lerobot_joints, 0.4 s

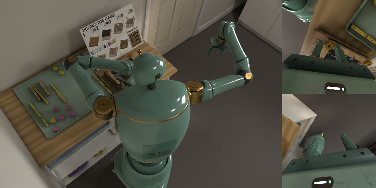R joints 82 88 -39 103 -154 160 -44, 405 -510 204, 0 0 -100, -17 -99 0, 75. L joints 113 29 -97 135 123 -100 -89, 355 83 59, 0 0 -100, 70 71 0, 40. Torso joints 191. Base. Camera -499 257 1386, 50 -17 -85, -23 -97 5
{"right_j1.pos": 82.3, "right_j2.pos": 88.1, "right_j3.pos": -39.0, "right_j4.pos": 103.3, "right_j5.pos": -154.4, "right_j6.pos": 159.9, "right_j7.pos": -44.4, "right_grip.pos": 68, "left_j1.pos": 113.2, "left_j2.pos": 28.9, "left_j3.pos": -97.4, "left_j4.pos": 134.6, "left_j5.pos": 122.6, "left_j6.pos": -99.5, "left_j7.pos": -88.9, "left_grip.pos": 37, "t1.pos": 191.2, "forward.pos": 0.0, "left.pos": 0.0, "turn_left.pos": 0.0}

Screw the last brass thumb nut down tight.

{"right_j1.pos": 82.3, "right_j2.pos": 88.1, "right_j3.pos": -39.0, "right_j4.pos": 103.3, "right_j5.pos": -154.4, "right_j6.pos": 159.8, "right_j7.pos": -44.4, "right_grip.pos": 68, "left_j1.pos": 117.8, "left_j2.pos": 28.1, "left_j3.pos": -101.6, "left_j4.pos": 134.4, "left_j5.pos": 121.9, "left_j6.pos": -93.8, "left_j7.pos": -62.5, "left_grip.pos": 37, "t1.pos": 191.2, "forward.pos": 0.0, "left.pos": 0.1, "turn_left.pos": 0.0}
